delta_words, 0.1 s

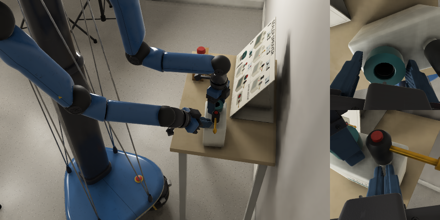R 126 1183 952, 74 60 32, 40 0 -91, 5. L 169 1177 1038, 0 100 0, -62 0 -78, 67. Base. Camera 1326, -3 76 66, 100 4 0

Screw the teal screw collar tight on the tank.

R left 3 down 10 tipleft 1 open 3 L right 1 tipaway 0 close 40 B500500500
